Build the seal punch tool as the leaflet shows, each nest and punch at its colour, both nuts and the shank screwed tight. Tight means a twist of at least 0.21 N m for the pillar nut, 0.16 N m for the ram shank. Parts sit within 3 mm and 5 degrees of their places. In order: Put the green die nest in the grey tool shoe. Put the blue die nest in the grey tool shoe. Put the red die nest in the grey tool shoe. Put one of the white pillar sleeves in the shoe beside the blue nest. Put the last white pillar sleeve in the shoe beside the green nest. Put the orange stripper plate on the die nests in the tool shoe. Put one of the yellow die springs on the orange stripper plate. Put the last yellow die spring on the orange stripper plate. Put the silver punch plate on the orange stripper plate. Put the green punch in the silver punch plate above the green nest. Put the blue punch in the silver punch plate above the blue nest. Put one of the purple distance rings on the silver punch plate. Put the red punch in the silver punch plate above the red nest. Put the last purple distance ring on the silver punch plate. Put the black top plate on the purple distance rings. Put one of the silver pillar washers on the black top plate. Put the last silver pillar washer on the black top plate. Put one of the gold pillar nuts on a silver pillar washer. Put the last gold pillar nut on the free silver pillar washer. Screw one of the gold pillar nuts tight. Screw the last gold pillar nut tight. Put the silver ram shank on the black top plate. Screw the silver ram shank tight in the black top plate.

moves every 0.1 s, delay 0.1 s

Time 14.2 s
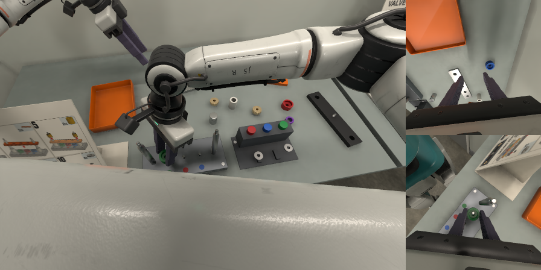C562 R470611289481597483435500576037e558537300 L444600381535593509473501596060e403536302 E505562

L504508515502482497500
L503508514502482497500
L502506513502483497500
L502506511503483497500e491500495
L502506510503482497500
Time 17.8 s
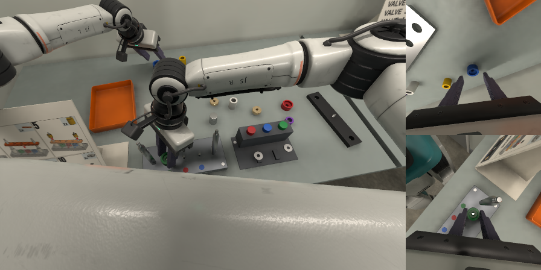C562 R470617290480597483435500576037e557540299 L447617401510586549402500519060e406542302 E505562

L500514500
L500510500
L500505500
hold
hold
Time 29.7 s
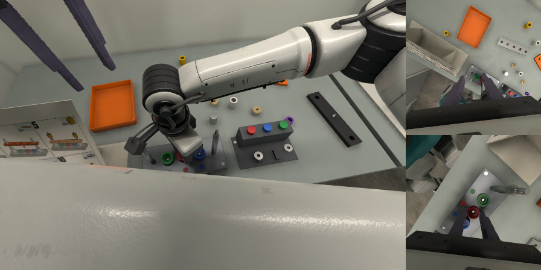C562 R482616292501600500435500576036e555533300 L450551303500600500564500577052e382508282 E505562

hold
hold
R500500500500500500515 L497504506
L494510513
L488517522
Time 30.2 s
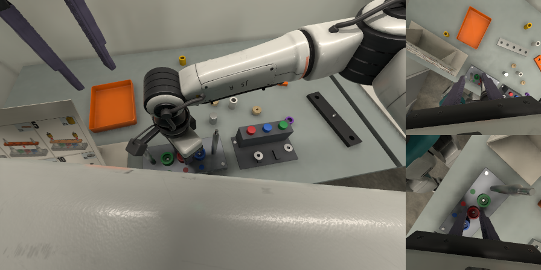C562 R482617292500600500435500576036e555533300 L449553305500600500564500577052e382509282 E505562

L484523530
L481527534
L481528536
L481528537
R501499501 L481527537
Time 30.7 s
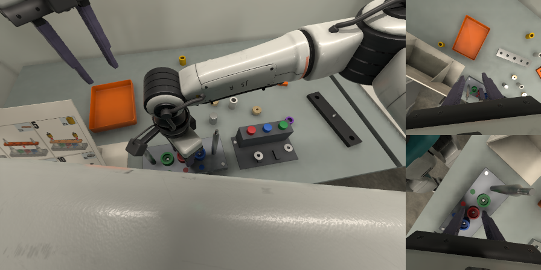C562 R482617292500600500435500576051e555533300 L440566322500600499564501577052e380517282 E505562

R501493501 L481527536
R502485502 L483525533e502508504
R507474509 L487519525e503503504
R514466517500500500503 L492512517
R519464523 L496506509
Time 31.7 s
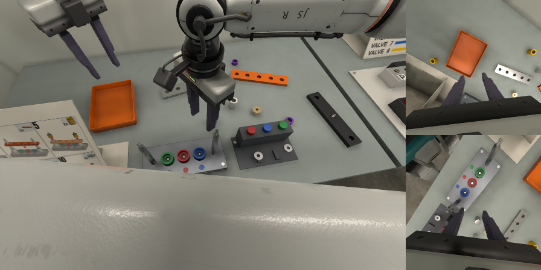C562 R498596312499600500435499576054e571523298 L430580340500600500564500577052e381523285 E505562

R530514537
R529516537
R529516537
R529516537500500500500
R528517535
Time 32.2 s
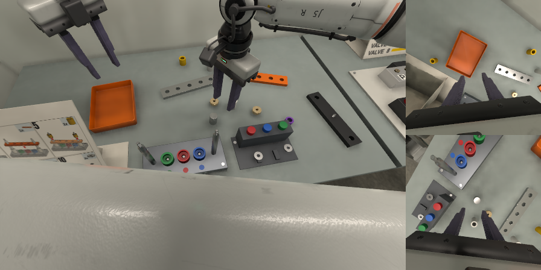C562 R514603333500600500435500576049e579528296 L430580340500600500564500577052e381523285 E505562

R525518532
R517517522
R508513511
R503508504
hold
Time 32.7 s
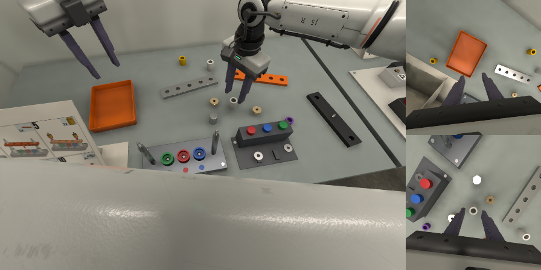C562 R524612345500600499435500576049e580533296 L430580340500600500564500577052e381523285 E505562

hold
hold
R500505500
R500511500
R500515500
R500516500
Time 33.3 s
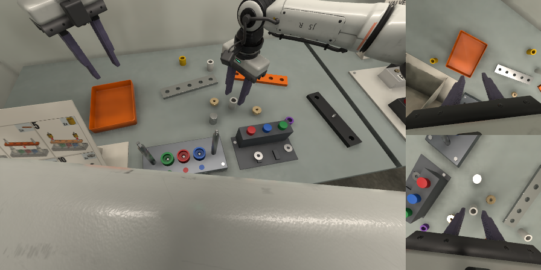C562 R524614345500600500435500576049e580535296 L430580340500600500564500577052e381523285 E505562

R500513500
R500509500
R500505500
hold
hold
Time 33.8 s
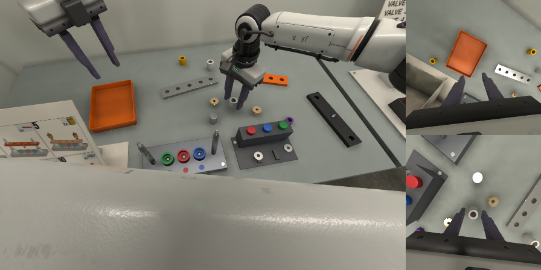C562 R524620345500600500435500576049e579538296 L430580340500600500564500577052e381523285 E505562

R500499500501500500467
hold
hold
hold
hold
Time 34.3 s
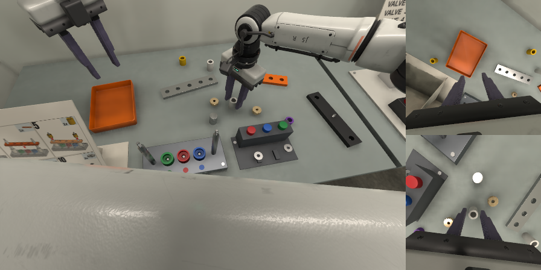C562 R524620345500600501435499576031e579538296 L430580340500600500564500577052e381523285 E505562

hold
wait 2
R500492500 L503493502
R500483499 L508487505500501500500
R498470494 L516492512501505502500
R495461487 L522502518503509504503
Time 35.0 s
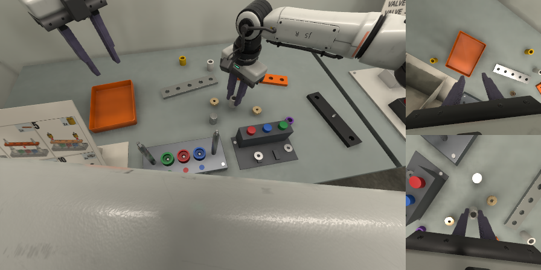C562 R524616345500600501435499576027e580536296 L432577341500600500564500577052e382521286 E505562

R492459478499500499500 L527509522505512505500
R489464469 L530512524506515505500
R486468463 L534515527507517505500
R485472461 L537517530508517504495
R484474460e502482497 L539519532508516504500
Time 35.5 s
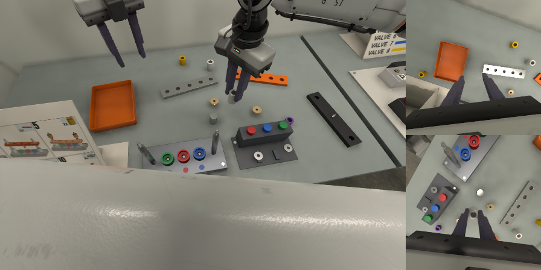C562 R519596332500600501435499576027e584525295 L447582354492599509581501559055e397521298 E505562

R484474459 L540519532508516504500
R484474459 L540518532508517503505
R483474459 L540518532509517502500
R484475459 L540518532509517502500
R485478462 L541518532509517501500
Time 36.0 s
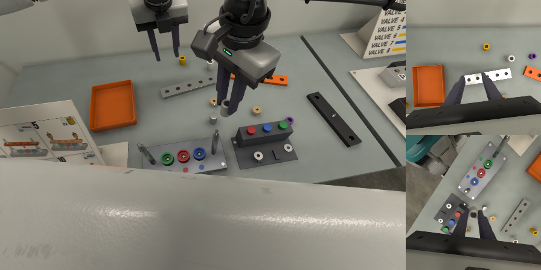C562 R510582310500600501435500576027e583516293 L469592371491596525595501531050e417526307 E505562

R489488473 L542517532510516501500
R493498484498500500500 L541517532510516500500
R497501493 L538516530509517500500
R498501497 L534515527509517499500
L531514523509514499500
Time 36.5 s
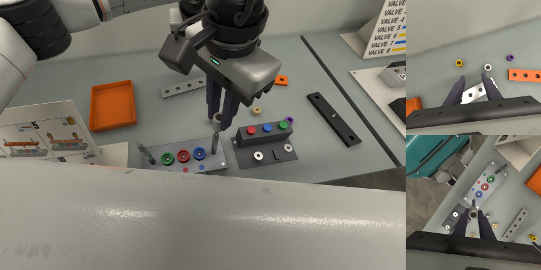C562 R505576297501600499435501576027e580512294 L491601388499591541600501500050e436533309 E505562

L527514520507511499500
L519515515504506499500
L511515509502502499500
L505509505
hold
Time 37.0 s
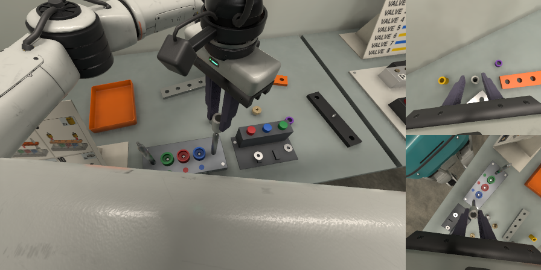C562 R505576296500600499435501576027e579512294 L503609397508587549599501483050e449540308 E505562

L500500501
hold
hold
hold
R500505500501500500500 L500506500
R500511500 L500512499
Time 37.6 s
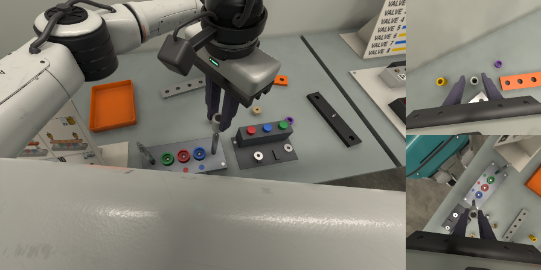C562 R505576297500600499435501576027e580512294 L504610398508587549599500484050e450540308 E505562

R500515500 L500517499
R499517500 L500518500
R499524500 L500515500
R500531500e501514503 L500510500500500500467
R500535500501500501500e502513502 L501505500
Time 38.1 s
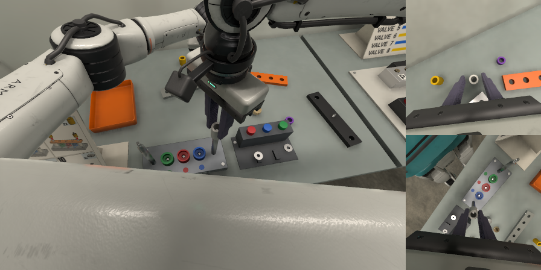C562 R505587297501600500435500576027e579516295 L504619397508587549599500483050e452545307 E505562

R500535500e501515502
R500535500
R500534500
R500531500
R500527500
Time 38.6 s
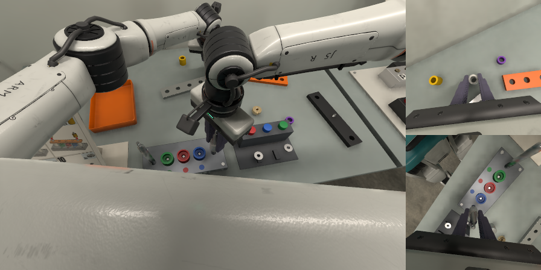C562 R505606296500600500435500576027e579525296 L504619397508587549599500483027e453545306 E505562

R500520500
R500512500
hold
R500501500
hold
hold
R500500500
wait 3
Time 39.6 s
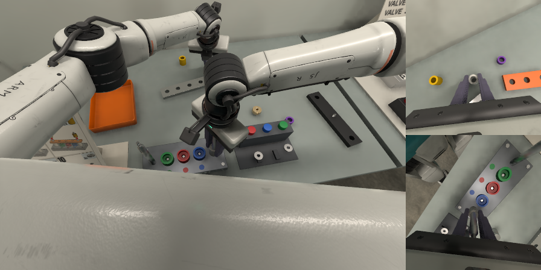C562 R505614296500600501435499576027e578531297 L504619397508587549599500483027e453545306 E505562

R500500500500500500515
hold
hold
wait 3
R500497500
R500490500
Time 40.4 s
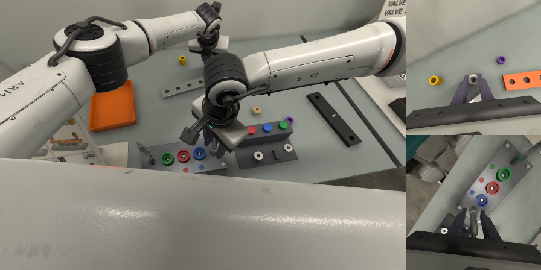C562 R505614296500600501435499576042e578531297 L504619397508587549599500483027e453545306 E505562

R500479500 L500497500
R500464500 L500490499
R501454500 L499480496
R504450501 L498469489
R513456505 L496467478
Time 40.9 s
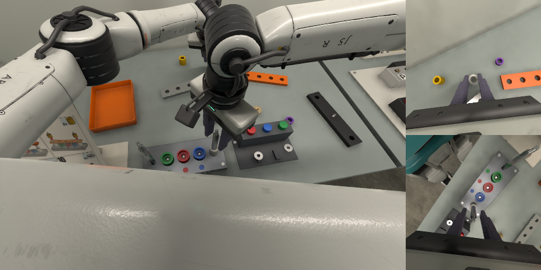C562 R505596297500600501435499576042e580523296 L504613396508586550599500484027e450543307 E505562

R528470511 L495475465
R540487516 L494486455
R545503519 L493494451
R546513519 L492498450
R546516519e531509480 L492499450
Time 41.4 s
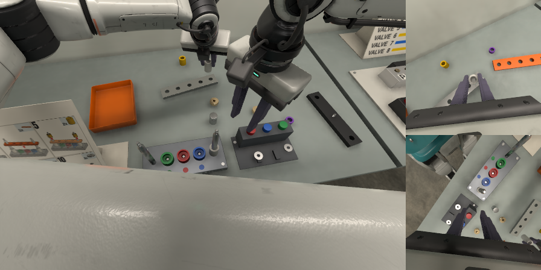C562 R524587304499600501435499576042e595519288 L501603375508586550599500483027e430532309 E505562

R546516519 L493499450
R546516520500500499500 L493499452
R546517519 L494499457
R545516519 L496500469
R545516519 L497501481
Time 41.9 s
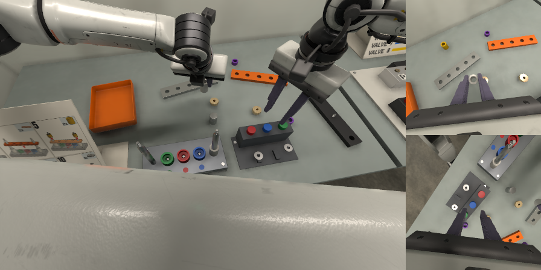C562 R549596315500600500435500576042e612525277 L497602350508586550599500483027e419529307 E505562

R546515519 L499501492
R546515519 L500500498
R544515518e509503488
R539514516
R529509512
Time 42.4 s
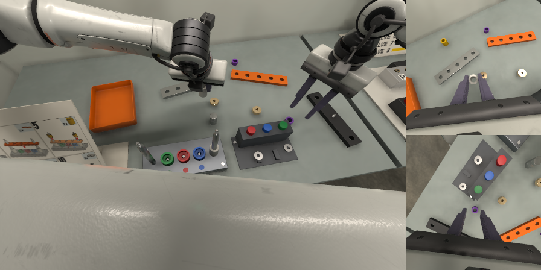C562 R573605325500600500435500576042e620529267 L497602346508587549599500484027e418529307 E505562

R517506508
R508502504
hold
hold
hold
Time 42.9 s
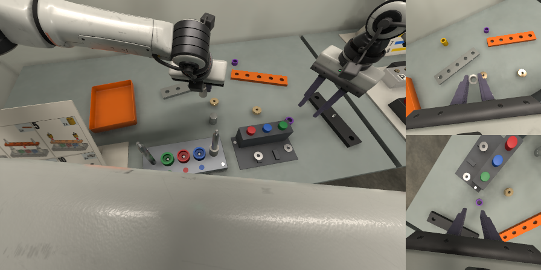C562 R580607328500600501435500576042e621530266 L497602346508587549599500483027e418529307 E505562

B500500502
B501500513
B503500528
R498500501 L498500501 B504500544
B505500556
R498500501 B506500564
